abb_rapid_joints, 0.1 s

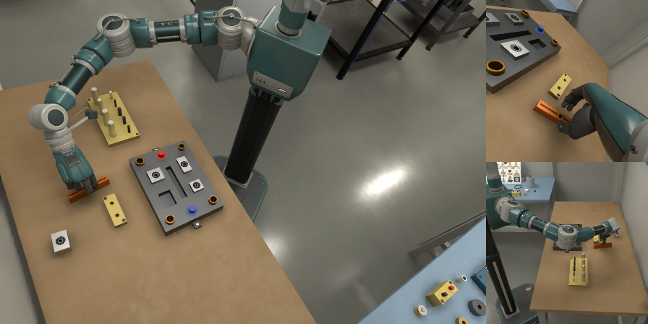R joints 69 62 -77 67 118 -63 -69, 584 -354 57, 0 1 -100, 47 88 1, 27, tips 16 26 125, 24 68 125, 6 68 125, -10 41 66, -21 39 60. Torso joints 730. Base. Camera 934 80 980, -58 -4 -81, -37 91 21
MoveAbsJ [68.8,61.5,-77.3,66.6,118.1,-62.9,-69.1], vmax, fine, tool0;
g_MoveTo 27.3;
Set_thumb [15.5,25.7,124.6];
Set_index [23.7,67.8,125.4];
Set_middle [6.5,68.2,125.4];
Set_ring [-9.7,40.7,66.1];
Set_little [-21.0,39.1,59.6];
Set_torso [729.9];
Set_base [0.0,0.0,0.0];

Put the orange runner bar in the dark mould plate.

MoveAbsJ [68.6,61.4,-77.3,66.4,118.1,-62.8,-69.2], vmax, fine, tool0;
Set_thumb [15.4,25.8,124.6];
Set_index [23.6,67.4,125.3];
Set_little [-21.7,39.0,59.2];
